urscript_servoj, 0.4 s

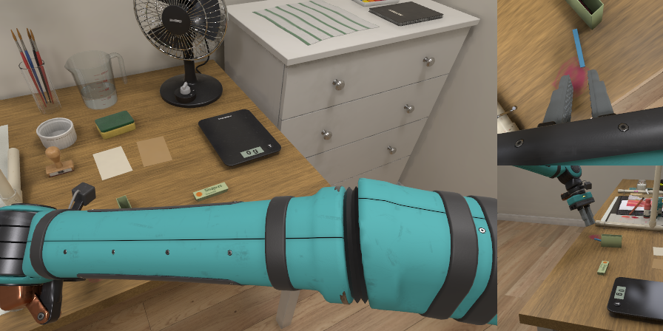R joints -50 25 85 -32 65 -92, 692 590 69, 46 -21 -86, -42 -91 0, 20. Camera 273 521 611, 64 -35 -68, -46 -89 3
servoj([-0.8774, 0.4388, 1.4753, -0.5637, 1.1428, -1.6098])
rq_move(208)

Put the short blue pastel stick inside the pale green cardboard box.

servoj([-0.8505, 0.4615, 1.5056, -0.5762, 1.0808, -1.6094])
